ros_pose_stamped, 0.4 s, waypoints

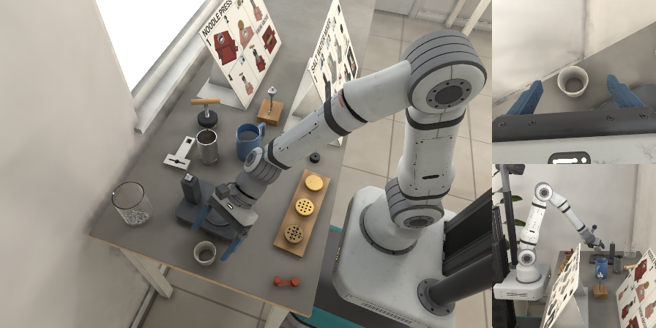R 489 268 68, 31 70 -65, 92 -40 0, 96. Base. Camera 312 505 794, 21 -54 -82, -93 -37 1
pose: {position: {x: 0.4891, y: 0.2683, z: 0.0676}, orientation: {x: -0.759, y: -0.496, z: -0.353, w: 0.229}}
gripper: {position: 0.0963}
base: {forward: 0.0000, left: 0.0000, turn_left: 0.000}

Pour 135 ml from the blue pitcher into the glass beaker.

pose: {position: {x: 0.4825, y: 0.2080, z: 0.1130}, orientation: {x: -0.775, y: -0.510, z: -0.311, w: 0.207}}
gripper: {position: 0.1039}
base: {forward: 0.0002, left: 0.0000, turn_left: 0.000}
